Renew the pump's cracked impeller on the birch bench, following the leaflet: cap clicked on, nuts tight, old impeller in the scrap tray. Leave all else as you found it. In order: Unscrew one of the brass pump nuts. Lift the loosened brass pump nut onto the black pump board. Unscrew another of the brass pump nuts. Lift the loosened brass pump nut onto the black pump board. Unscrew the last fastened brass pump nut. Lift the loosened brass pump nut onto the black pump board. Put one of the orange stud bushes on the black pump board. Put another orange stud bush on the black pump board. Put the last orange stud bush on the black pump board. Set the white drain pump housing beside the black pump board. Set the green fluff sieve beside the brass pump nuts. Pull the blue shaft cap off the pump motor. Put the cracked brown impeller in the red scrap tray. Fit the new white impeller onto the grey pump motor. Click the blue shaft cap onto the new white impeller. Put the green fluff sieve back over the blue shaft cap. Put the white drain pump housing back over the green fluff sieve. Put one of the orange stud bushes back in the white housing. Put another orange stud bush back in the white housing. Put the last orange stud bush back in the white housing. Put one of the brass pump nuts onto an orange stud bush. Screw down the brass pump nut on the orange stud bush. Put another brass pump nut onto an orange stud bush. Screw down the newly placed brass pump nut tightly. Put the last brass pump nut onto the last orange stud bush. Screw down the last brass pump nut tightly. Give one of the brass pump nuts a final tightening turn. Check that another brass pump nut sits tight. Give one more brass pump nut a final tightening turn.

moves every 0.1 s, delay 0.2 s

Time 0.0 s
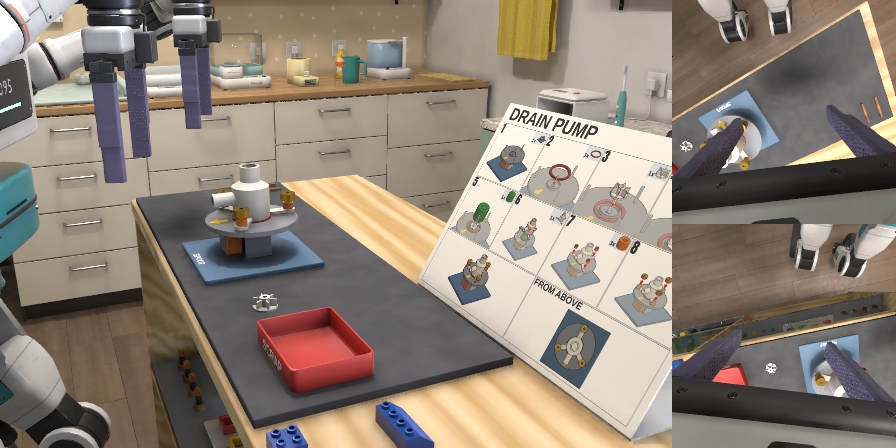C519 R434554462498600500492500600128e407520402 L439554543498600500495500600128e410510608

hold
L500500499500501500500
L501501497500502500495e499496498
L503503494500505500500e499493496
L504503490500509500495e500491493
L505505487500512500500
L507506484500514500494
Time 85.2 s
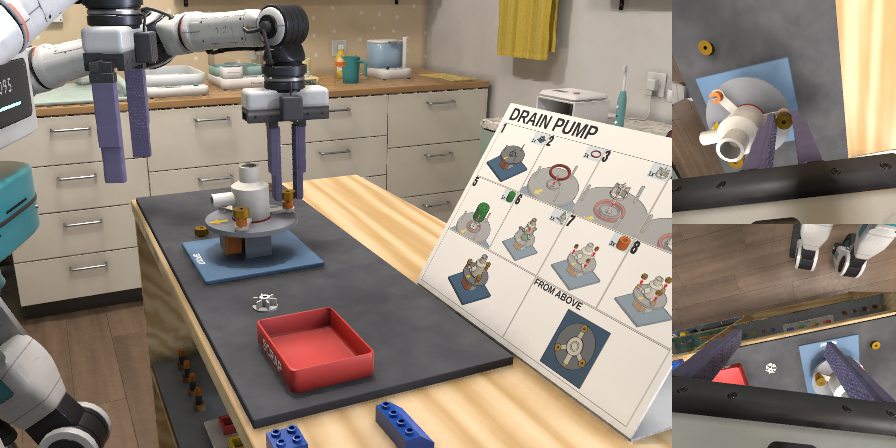C519 R434554462498600500492500600128e407520402 L479580516499600502594500535024e420519557

L500500499500488500500
L500500499500477500500
L500500499500480500500
L500500500500488500500
L500500500500494500500
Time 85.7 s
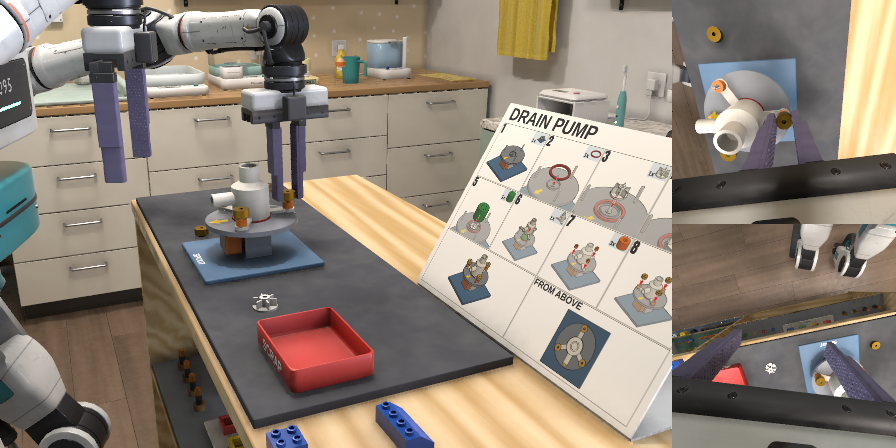C519 R433554462498600500492500600128e407520402 L479580516499600502585500552024e419519557

hold
hold
L500500499500500500515
L500500499500500500508
hold
hold
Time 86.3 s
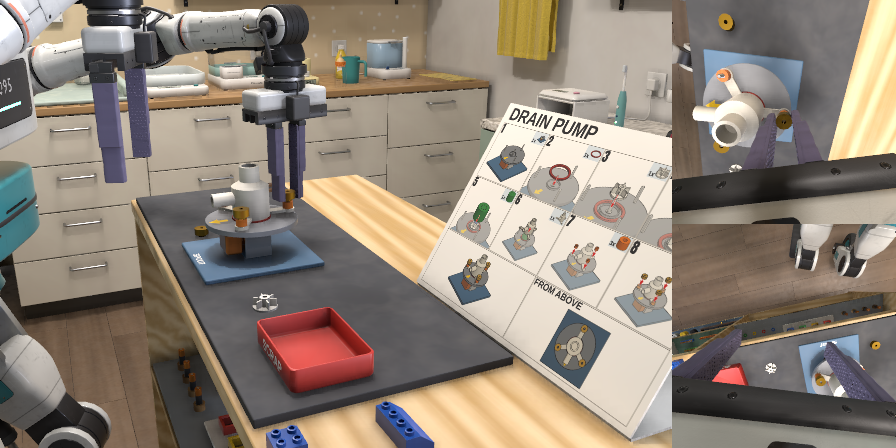C519 R434554462498600500492500600128e407520402 L479580516499600502579500562024e419519557

hold
hold
L501500501500501500500
L500500501500504500500
L500500500500509500500
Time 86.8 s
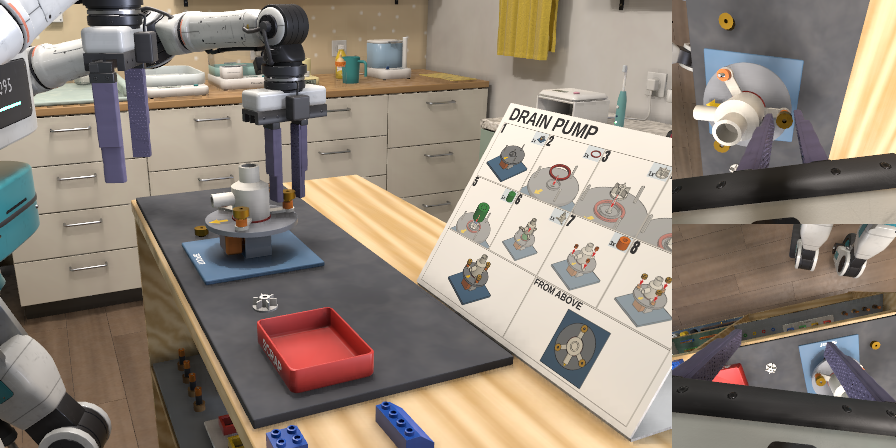C519 R434554462498600500492500600128e407520402 L479580515499600502579500562032e419519556

L500500500500518500500
L500500500500526500500
L500500500500535500500
L500500500500543500500
L500500500500546500500
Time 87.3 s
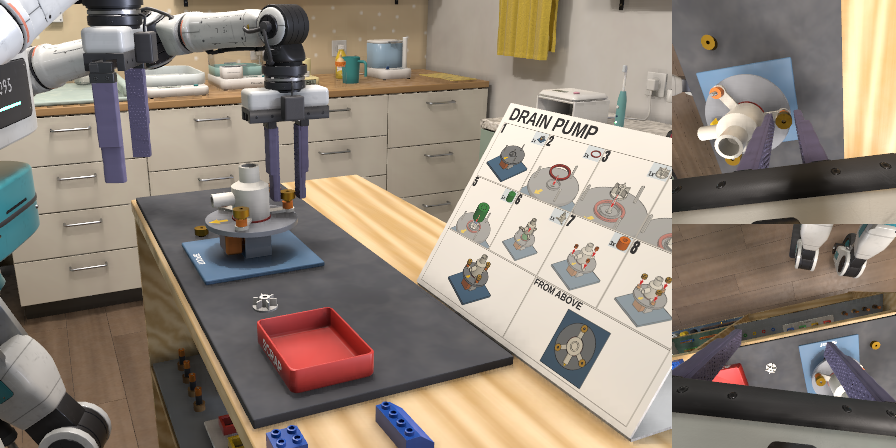C519 R434554462498600500492500600128e407520402 L479580516499600502595500532032e419519556

L500500500500547500500
L500500500500548500500
L500500500500548500500
L500500500500548500500
L500500500500548500500
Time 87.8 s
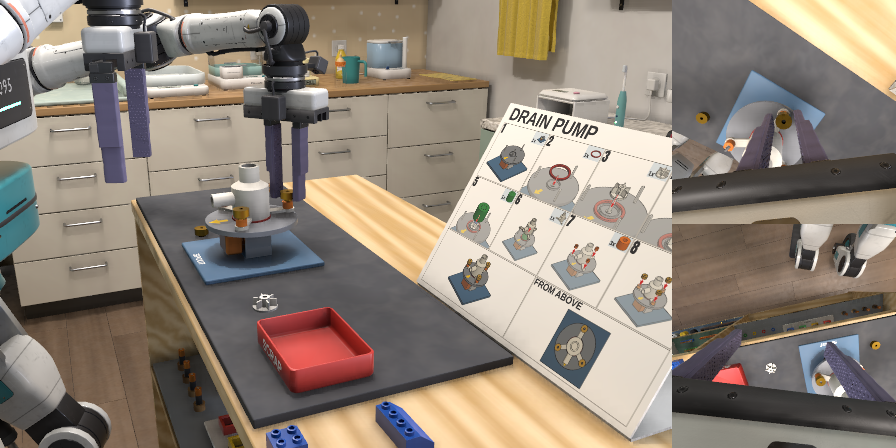C519 R434554462498600500492500600128e407520402 L481580517501600502584500446032e420520556

L500500500500548500500
L500500500500548500500
L500500500500548500500
L500500500500549500500
L500500500500549500500
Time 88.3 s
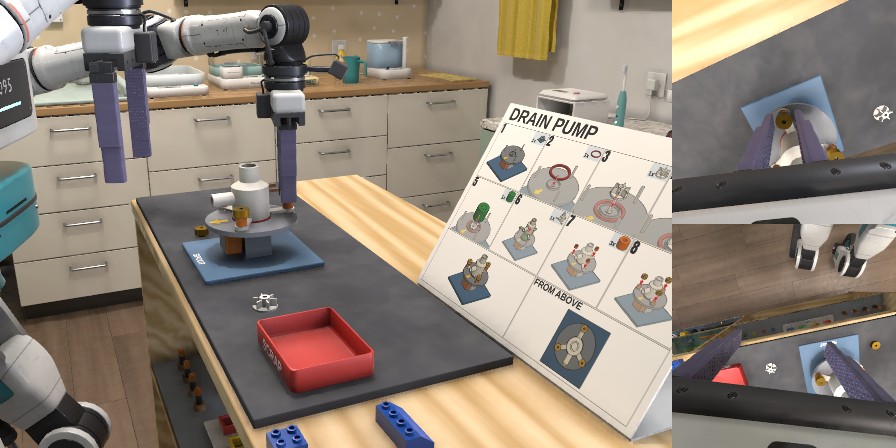C519 R434554462498600500492500600128e407520402 L483580516502600500507500400032e420521556

L500500500499548500500
L500501500499548500500
L500501500500548500500
L500500500500548500500
L500499500500548500500
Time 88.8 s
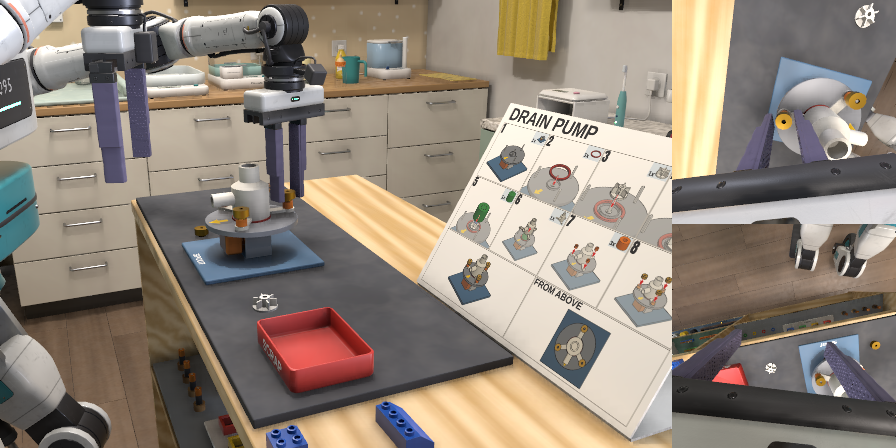C519 R434554462498600500492500600128e407520402 L484581514501600498424500435032e420521557

L500500500500548500500
L500500500500548500500
L500500500500548500500
L500500500500548500500
L500500500500548500500
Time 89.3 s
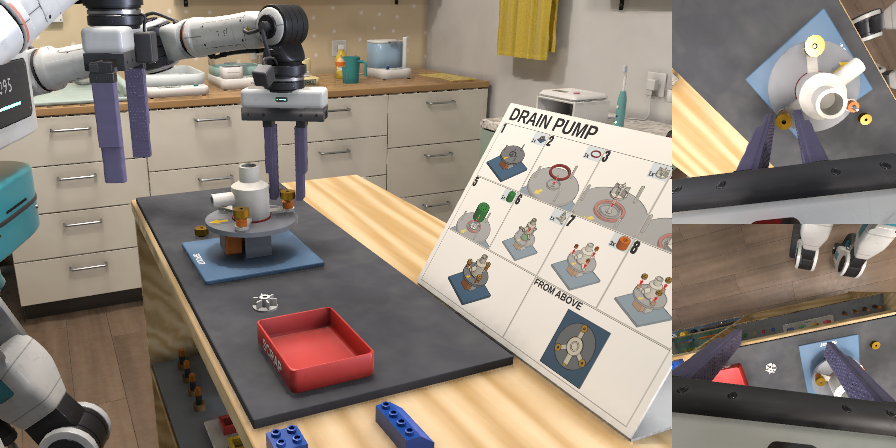C519 R434554462498600500492500600128e407520402 L482580512499600498402500522032e420522557

L500500500500548500500
L500500500500548500500
L500500500500548500500
L500500500500547500500
L500500500500545500500
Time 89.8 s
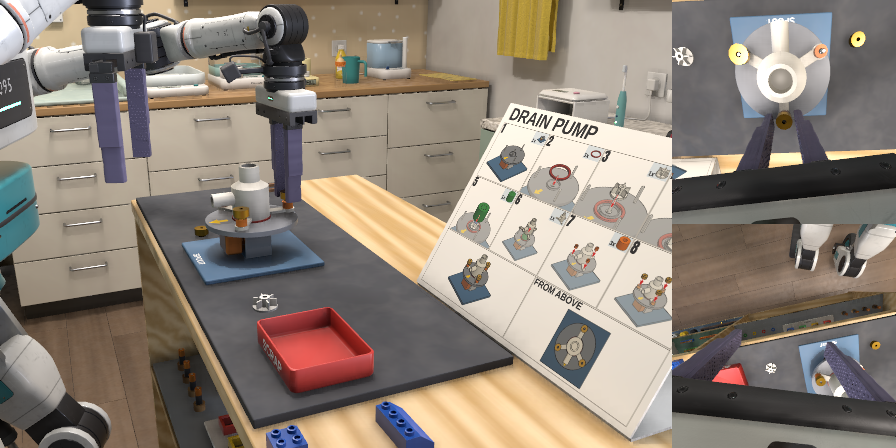C519 R434554462498600500492500600128e407520402 L480580512498600499459500591032e420522558

L500500500501538500500
L500500500501530500500
L500500500500521500500
L500500500500513500500
L500500500500506500500
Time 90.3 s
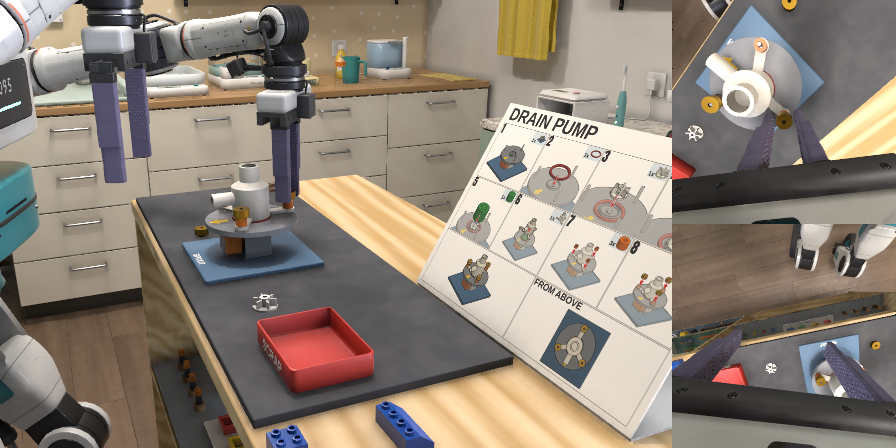C519 R434554462498600500492500600128e407520402 L479580514498600501530500595032e420523557

hold
hold
L500500500500500500469
hold
hold
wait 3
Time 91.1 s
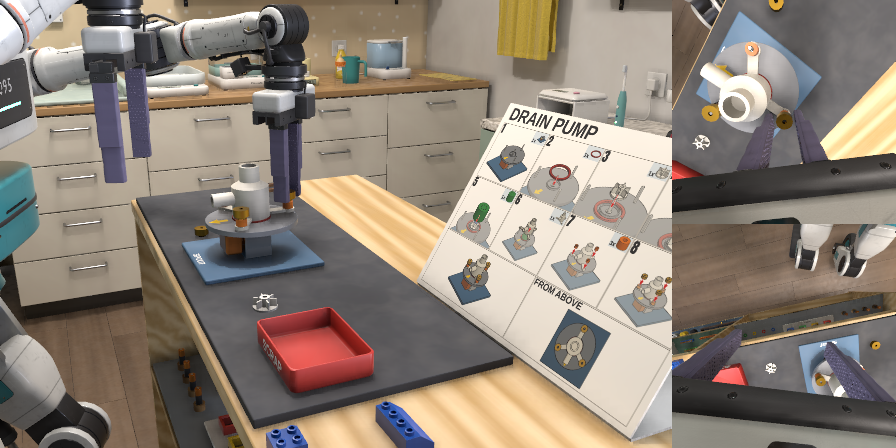C519 R434554462498600500492500600128e407520402 L479580514498600501538500593024e420523557

L500500499500499500500
L500500500500495500500
L500500500500491500500
L500500500500483500500
L500500500500474500500
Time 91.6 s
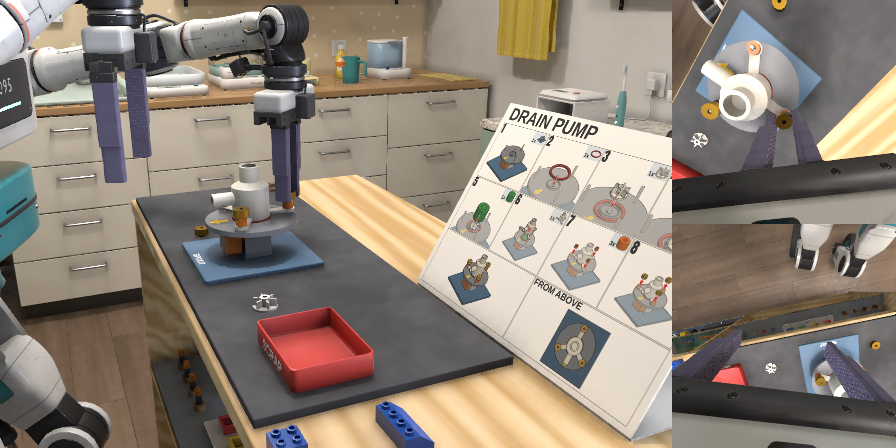C519 R434554462498600500492500600128e407520402 L479580514498600501533500594024e420523557

L500500500500464500500
L500500500500457500500e499496501
L500500500500454500500
L500500500500453500500
L500500500500452500500
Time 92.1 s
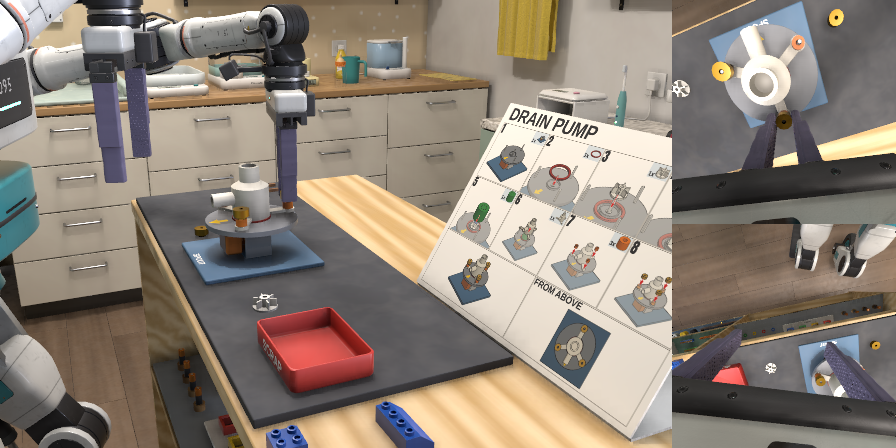C519 R434554462499600500492500600128e407519402 L479580513497600500470500595024e420522557

L500500500500452499500
L500500500500452500500
L500500500500451500500
L500500500500451500500
L500500500500452500500
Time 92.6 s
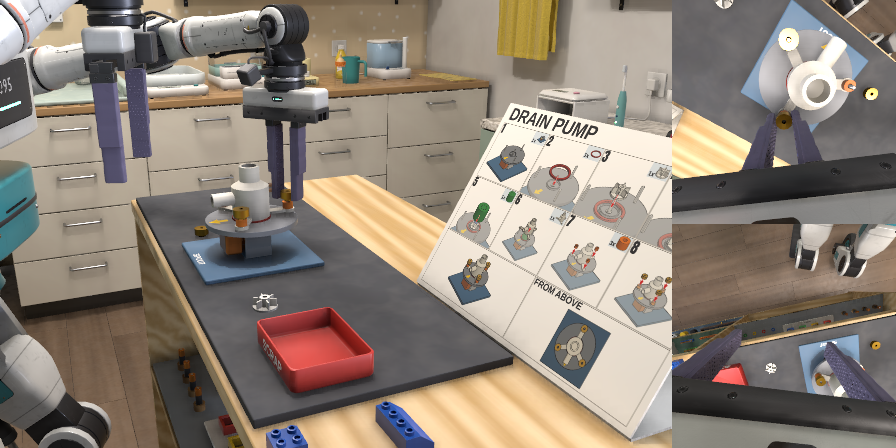C519 R434554462498600500492500600128e407519402 L482580512499600498406500534024e420521557

L500500500500452500500
L500500500500452500500
L500500500500452500500
L500500500500452500500
L500500500500452500500
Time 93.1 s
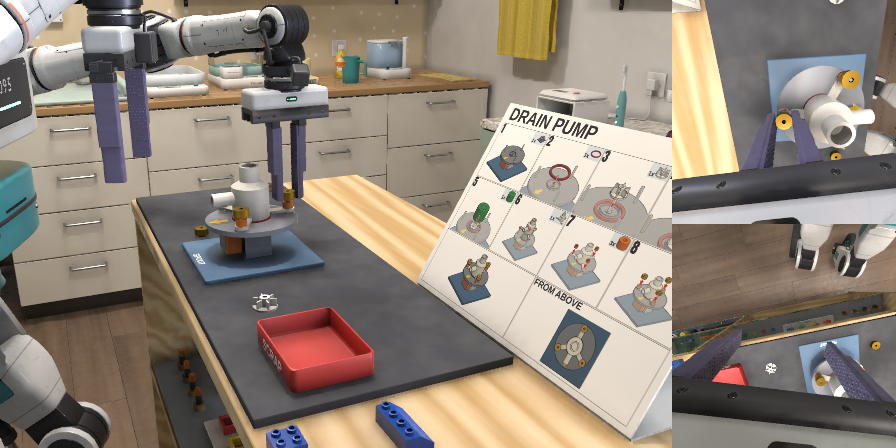C519 R434554462498600500492500600128e407519402 L484580513501600498417500445024e420521557

L500500500500452500500
L500500500500452500500
L500500500500452500500
L500500500500452500500
L500500500500451500500
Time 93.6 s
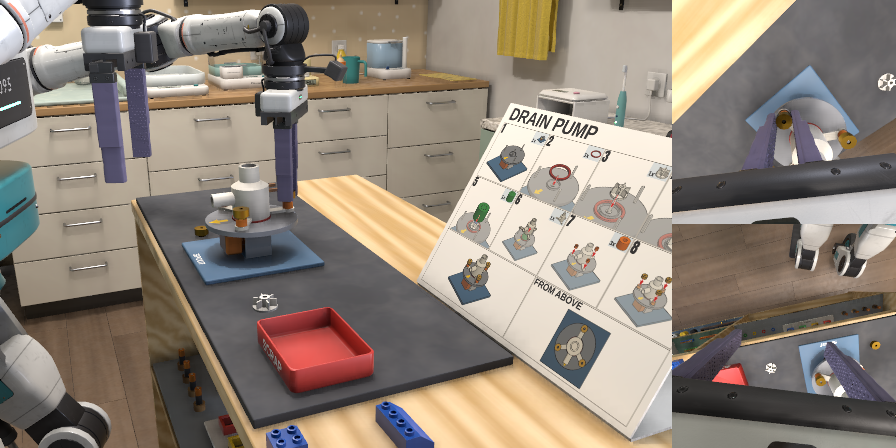C519 R434554462498600500492500600128e407519402 L484580516502600499494500400024e420520557

L500500500500451500500
L500500500500452500500
L500500500500452500500
L500500500500452500500
L500500500500452500500e498497496
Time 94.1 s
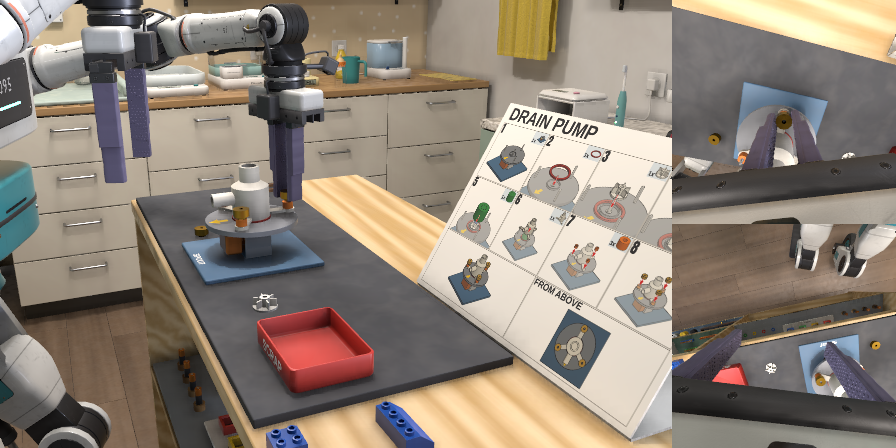C519 R434554462498600500492500600128e407519402 L482580517502600502577500436024e420520557

L500500500500452500500
L500500500500453500500
L500500500500457500500
L500500500500474500500
L500500500500491500500
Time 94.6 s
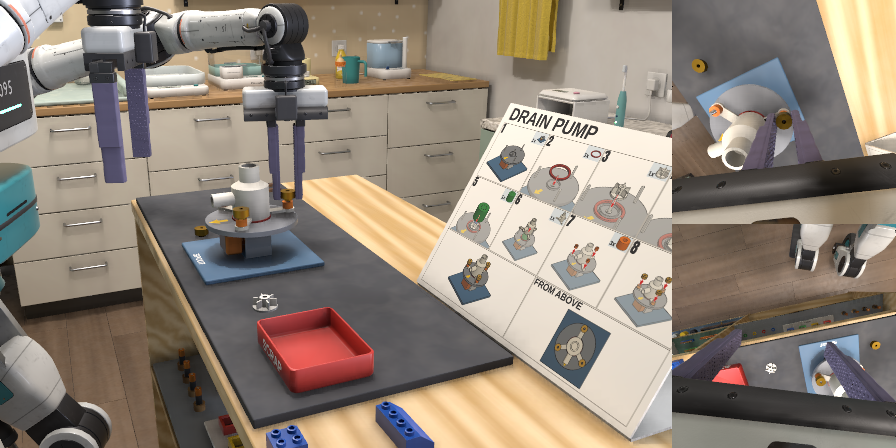C519 R434554462498600500492500600128e407520402 L479580517500600502598500521024e419519557

hold
hold
L500500500500488500500
L500500500500477500500
L500500500500480500500
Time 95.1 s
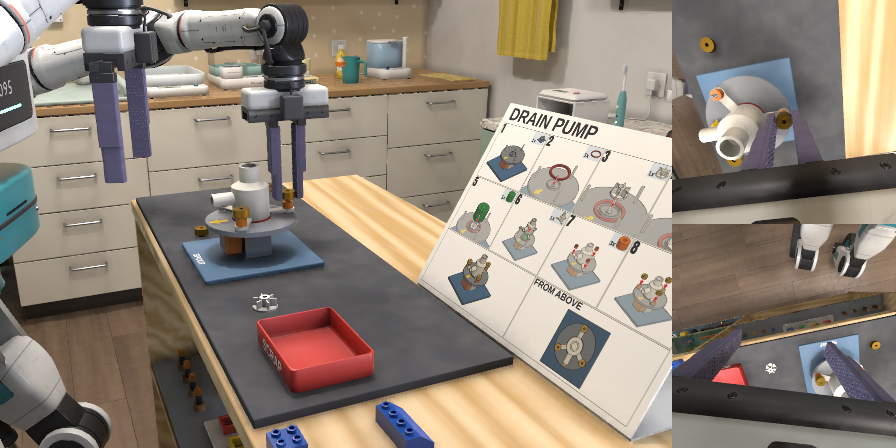C519 R434554462498600500492500600128e407520402 L479580516499600502592500538024e419519556

L500500500500488500500
L500500500500494500500
hold
hold
L500500500500500500514
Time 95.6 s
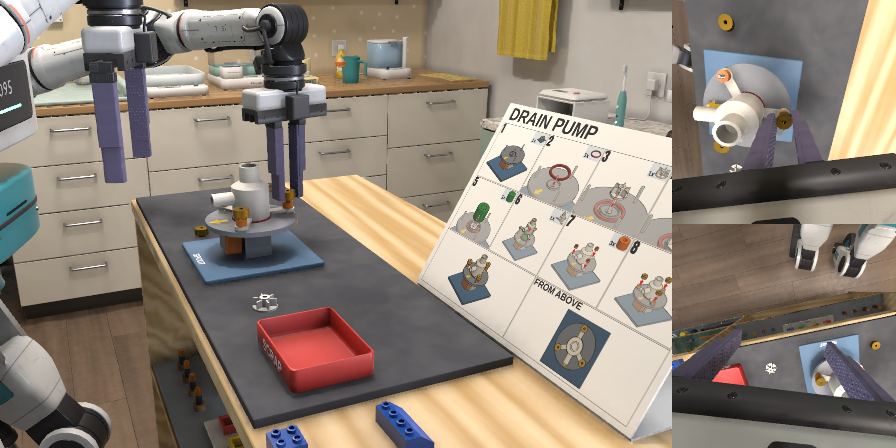C519 R434554462498600500492500600128e407520402 L479580516499600502579500562024e419518556

L500500500500500500507
hold
hold
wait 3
L500500500500504500500
L500500500500510500500
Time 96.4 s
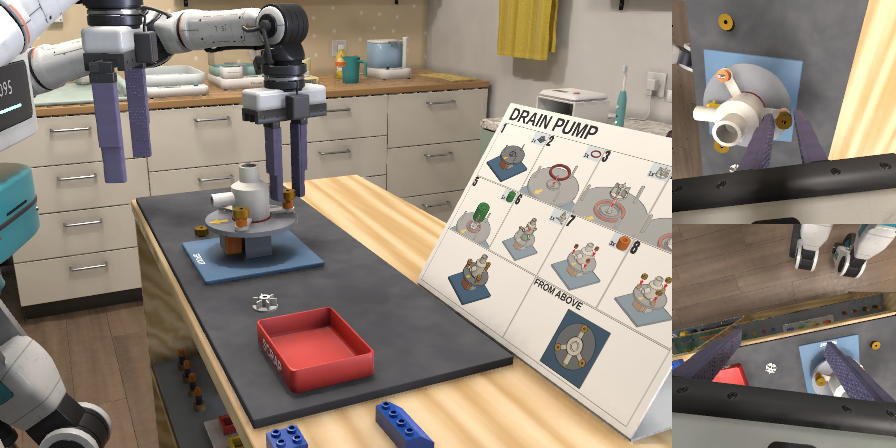C519 R434554462498600500492500600128e407520402 L479580516499600502579500562031e419518556

L500500500500518500500
L500500500500526500500
L500501500500535500500
L500501500500542500500
L500500500500546500500
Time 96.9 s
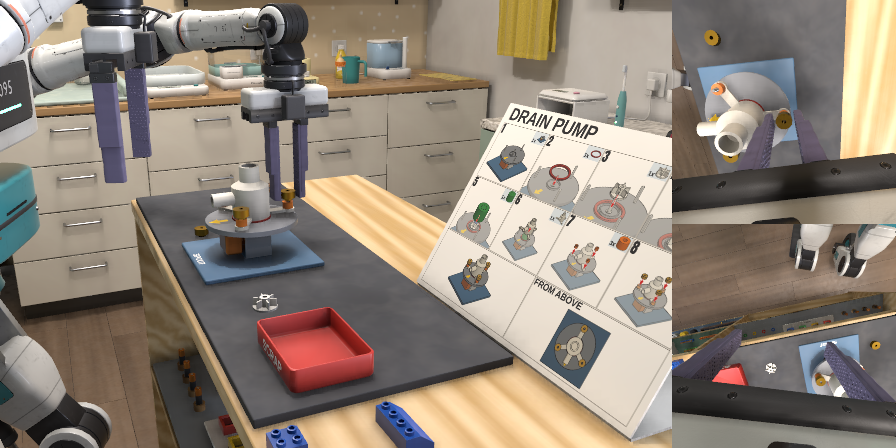C519 R434554462498600500492500600128e407520402 L479580516499600502592500538031e419519556

L500499500500548500500
L500499500500548500500
L500500500500548500500
L500500500500548500500
L500500500500548500500
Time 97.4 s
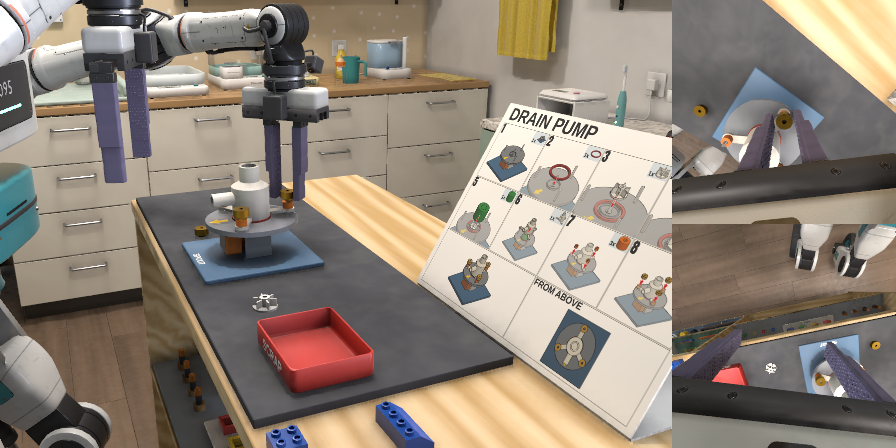C519 R434554462498600500492500600128e407520402 L481580517501600502589500454031e419520556

L500500499500548500500
L500501499500548500500
L501501500500548500500
L501500500500548500500
L500499500500548500500
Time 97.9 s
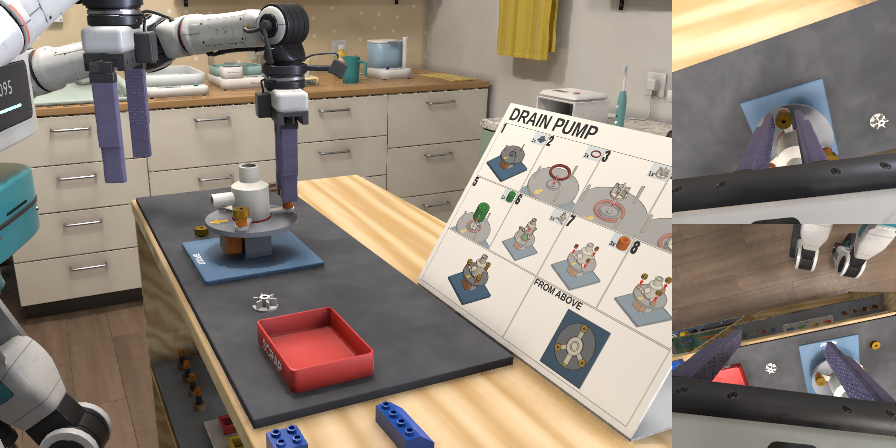C519 R434554462498600500492500600128e407520402 L483580516502600500516500401031e419521556

L500500500500548500500
L500500500499548500500
L500500500499549500500
L500499501500548500500
L500500501500548500500
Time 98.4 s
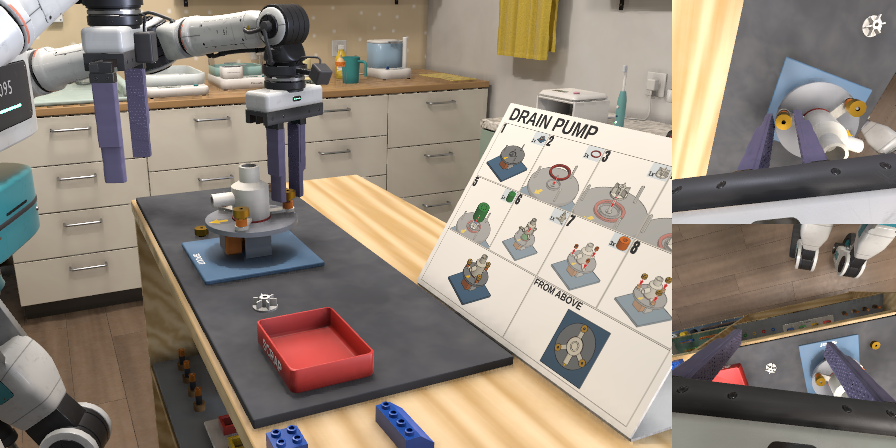C519 R434554462498600500492500600128e407520402 L484580514501600498431500428031e420521556

L500500500500548500500
L500500500500548500500
L500500500500548500500
L500500500500548500500
L500500500500548500500
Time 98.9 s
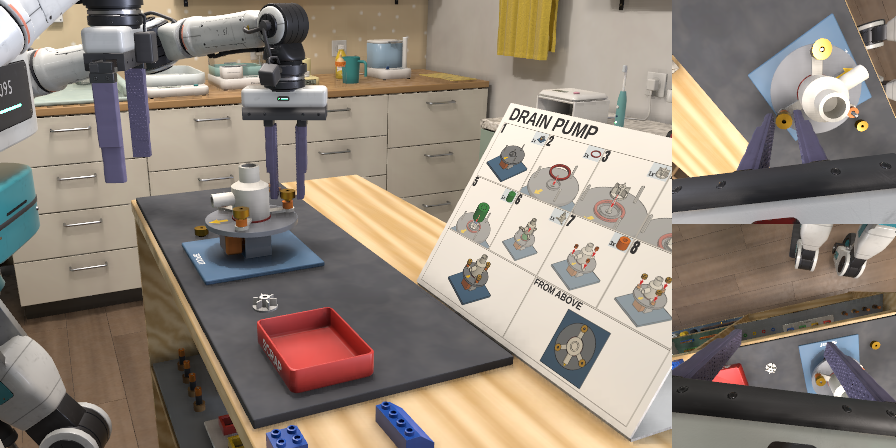C519 R434554462498600500492500600128e407520402 L482580512499600498401500513031e420521557

L500500500500548500500
L500501500500548500500
L500501500500548500500
L500500500500547500500
L500500499500545500500
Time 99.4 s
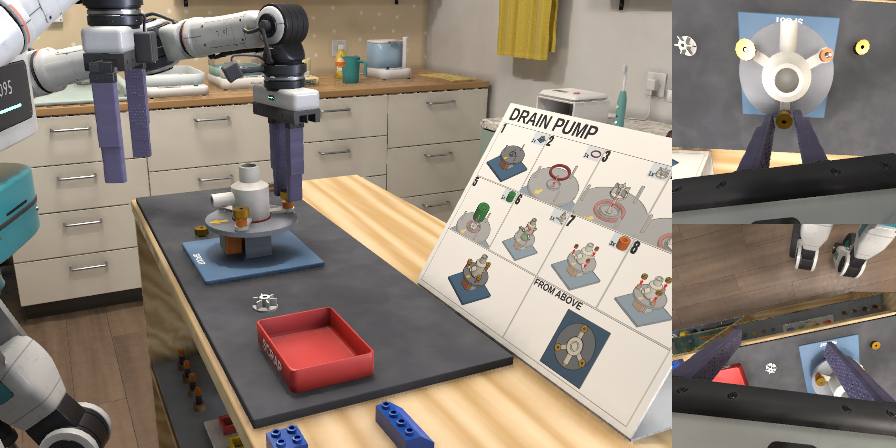C519 R434554462498600500492500600128e407520402 L480580512498600499451500587031e420522557

L500500500500539500500
L500500500501531500500
L500500500501521500500
L500500500500512500500
L501500500500505500500
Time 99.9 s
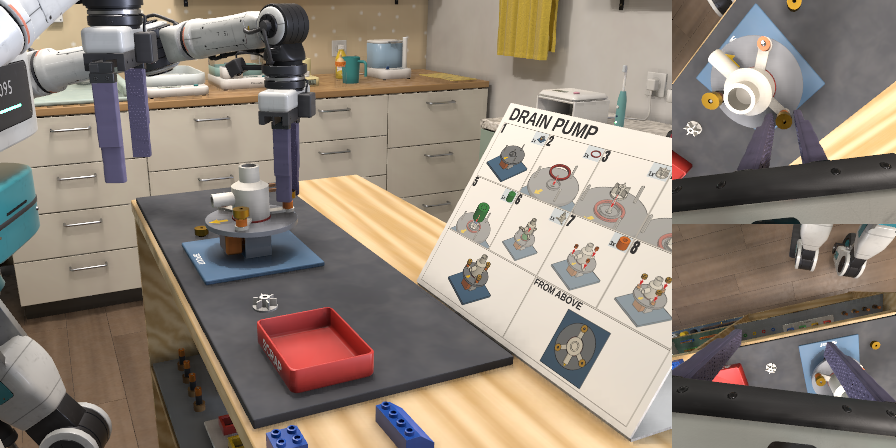C519 R434554462498600500492500600128e407520402 L479580514498600501527500596031e420523557

hold
L500500500500500500500
L499500500500500500469
hold
hold
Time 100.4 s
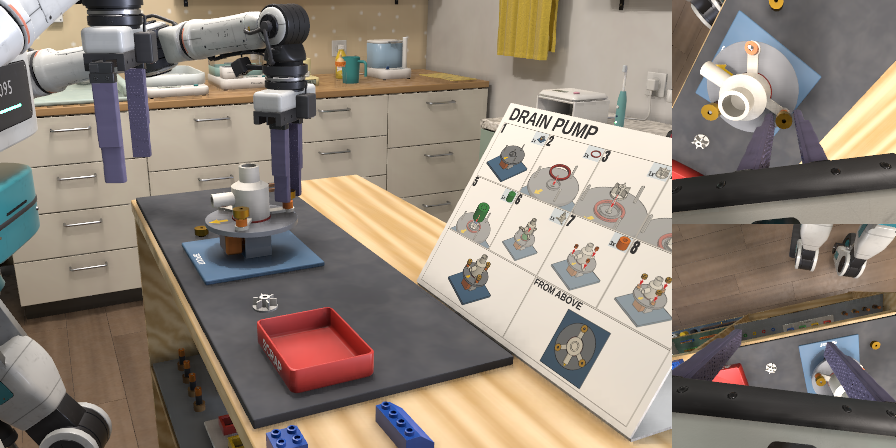C519 R434554462498600500492500600128e407520402 L479580514498600501537500593031e420523556

hold
hold
hold
hold
L501500500500496500500
L501499500500491500500
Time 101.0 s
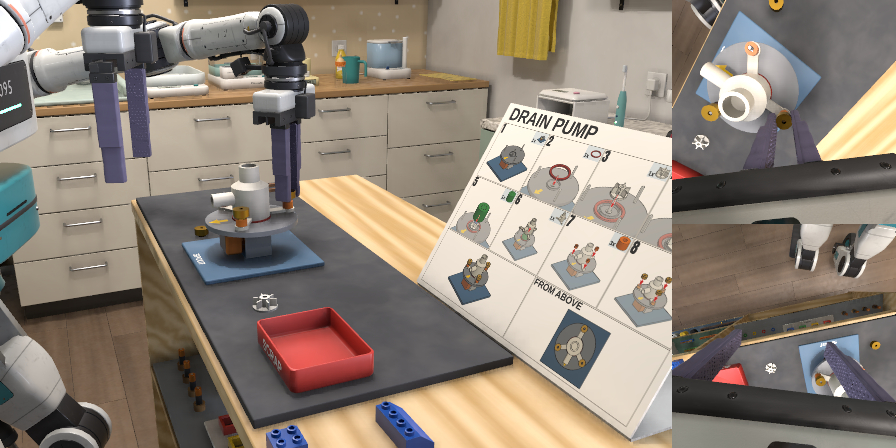C519 R434554462498600500492500600128e407520402 L479580514498600501537500593022e420523556

L501499500500483499500
L500499500500475499500
L500499500500467500500
L500498500500460500500
L500498500500457500500
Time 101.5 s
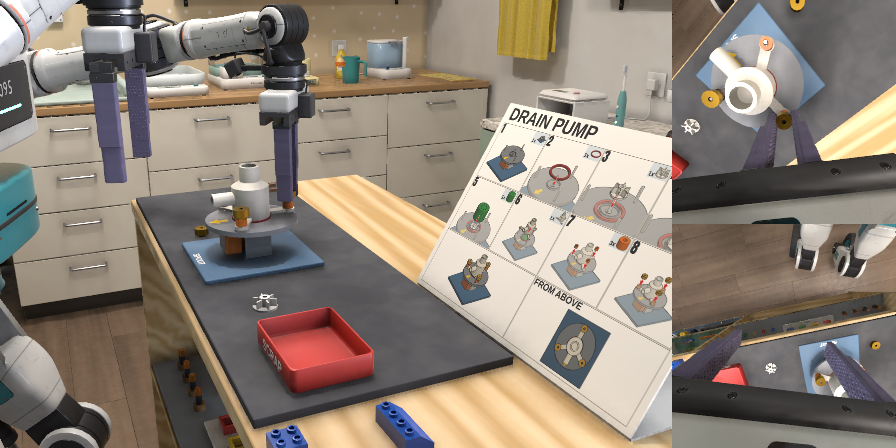C519 R434554462498600500492500600128e407520402 L479580514498600501513499599022e420523557

L500497500500455500500e499494501
L500497500500455499500
L500497500500455499500
L500497500500455500500
L500496500500455500500
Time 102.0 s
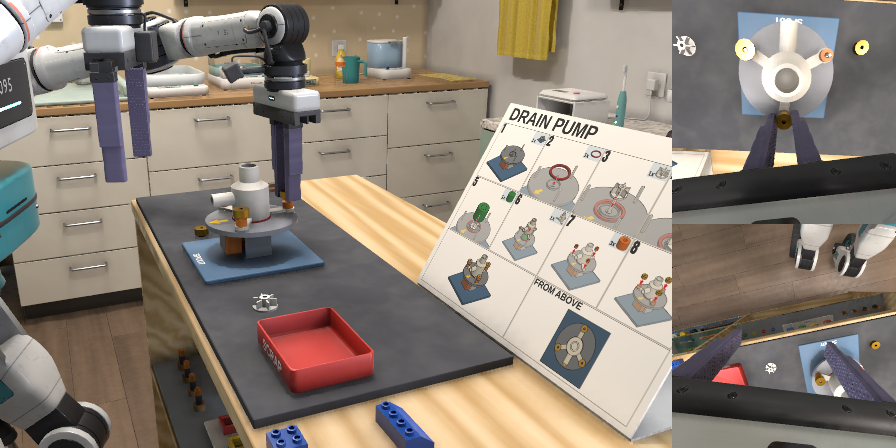C519 R434554462499600500492500600128e407519402 L480580512498600499436500577022e420521557

L500496500500454499500
L500497500500454499500
L500497500500455500500
L500497500500455500500
L500497500500456499500
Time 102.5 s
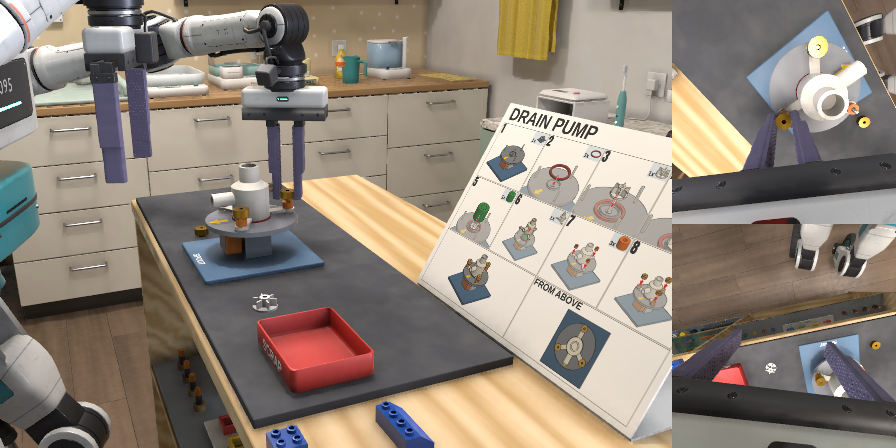C519 R434554462498600500492500600128e407519402 L483580512500600498400500500022e420521557

L500497500500458500500
L500497500500464500500
L500497500500471499500
L500497500500480500500
L500497500500488500500
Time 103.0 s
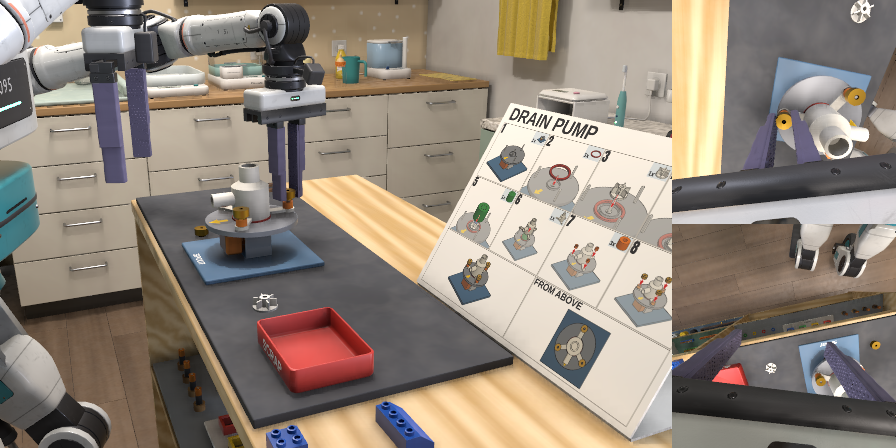C519 R434554462498600500492500600128e407519402 L484580514501600498430499428022e420521557

hold
hold
hold
L501497500500496499500
L501497500500491499500
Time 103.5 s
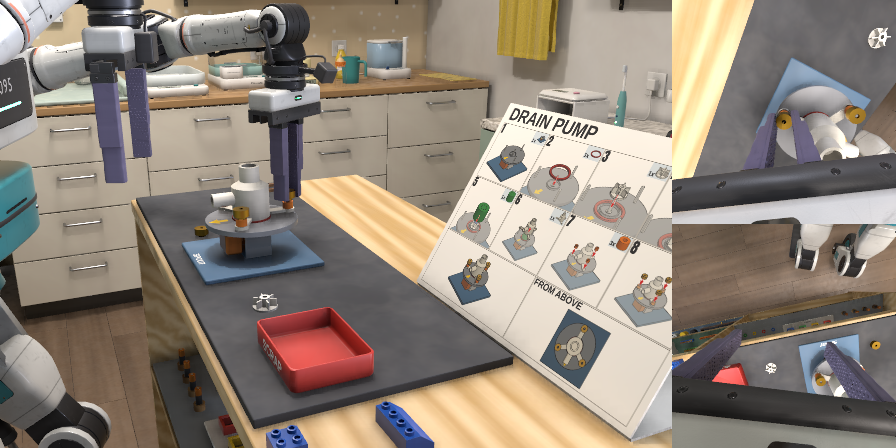C519 R434554462498600500492500600128e407519402 L484580515501600498447499415022e420520557

L501497500500483500500
L500497500500475500500
L500497500500466499500
L500497500500460499500
L500497500500457500500
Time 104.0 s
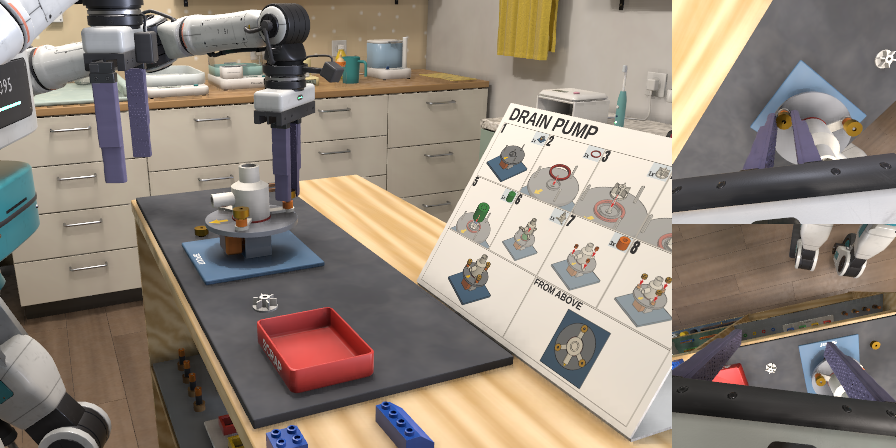C519 R434554462498600500492500600128e407520402 L484580515502600499470499405022e420520557

L500499500500455500500
L500501500501455500500
L500501500500455501500
L500501500500455500500
L500500500500455500500
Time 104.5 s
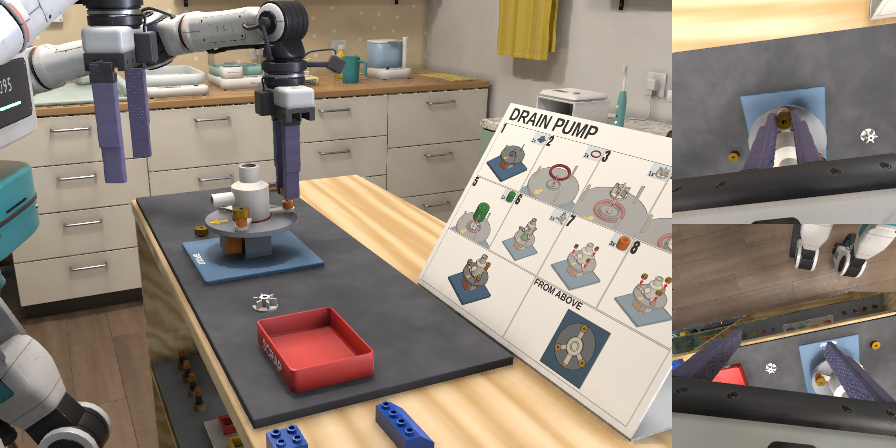C519 R434554462498600500492500600128e407520402 L483579517503600501550500413022e420519557

L500499500500455500500
L500499500500455500500
L500500500500456500500
L500500500500458500500
L500500500500464500500
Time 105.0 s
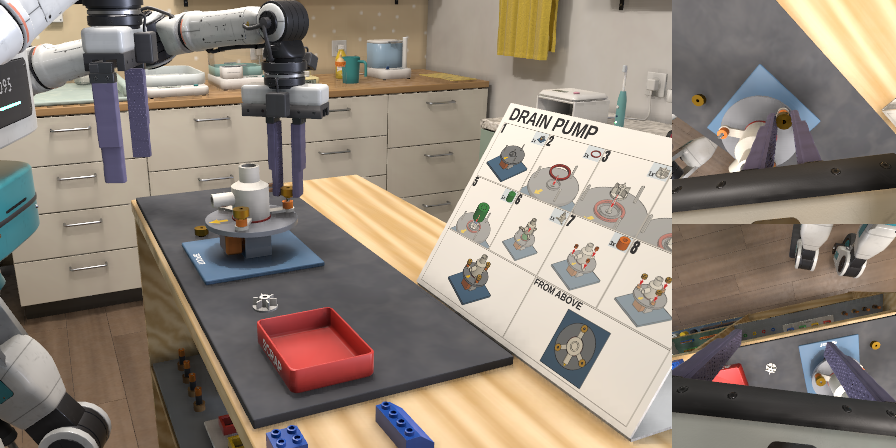C519 R434554462498600500492500600128e407520402 L480579517501600502598500482022e419519557

L500500499500471500500
L500500500500480500500
L500500500500488500500
hold
hold
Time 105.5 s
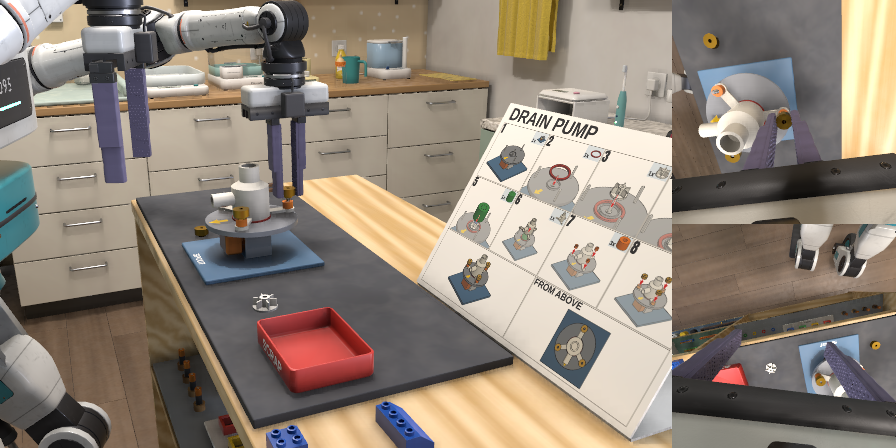C519 R434554462498600500492500600128e407520402 L479579516500600502590499543022e419519556

L500499500500501500500
L500497500500503500500
L500494500500506500500
L499492500500508500500
L499490501500511500500
